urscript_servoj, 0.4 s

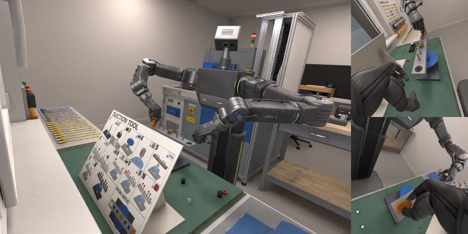R joints 107 45 -118 102 136 -59 -78, 441 -125 988, 0 -2 -100, -42 91 -1, 7, tips 12 25 104, 13 53 106, 5 37 56, -8 33 50, -18 33 45. L joints 67 71 -72 113 107 -57 -17, 440 211 982, -21 -16 -96, -57 82 -1, 17, tips 14 -19 90, 14 -60 92, 5 -37 62, -8 -34 55, -18 -33 50. Torso joints 740. Base. Camera 992 625 1273, -66 -70 -27, -74 66 8
servoj([1.8601, 0.7862, -2.0656, 1.7801, 2.3737, -1.0341, -1.3670]) # right
rq_move(233) # right
set_thumb([0.012, 0.025, 0.104]) # right
set_index([0.013, 0.053, 0.106]) # right
set_middle([0.005, 0.037, 0.056]) # right
set_ring([-0.008, 0.033, 0.050]) # right
set_little([-0.018, 0.033, 0.045]) # right
servoj([1.1685, 1.2406, -1.2609, 1.9677, 1.8610, -0.9896, -0.2984]) # left
rq_move(202) # left
set_thumb([0.014, -0.019, 0.090]) # left
set_index([0.014, -0.060, 0.092]) # left
set_middle([0.005, -0.037, 0.062]) # left
set_ring([-0.008, -0.034, 0.055]) # left
set_little([-0.018, -0.033, 0.050]) # left
set_torso([0.740])
set_base([0.000, 0.000, 0.0000])

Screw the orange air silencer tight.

servoj([2.1282, 0.8871, -2.3698, 2.1491, 1.6441, -0.4614, 0.0606]) # right
rq_move(255) # right
set_thumb([0.014, 0.037, 0.101]) # right
set_index([0.015, 0.040, 0.101]) # right
set_middle([0.005, 0.037, 0.054]) # right
set_ring([-0.008, 0.034, 0.048]) # right
set_little([-0.018, 0.034, 0.044]) # right
servoj([1.1691, 1.2361, -1.2616, 1.9626, 1.8595, -0.9913, -0.2982]) # left
rq_move(200) # left
set_thumb([0.013, -0.019, 0.091]) # left
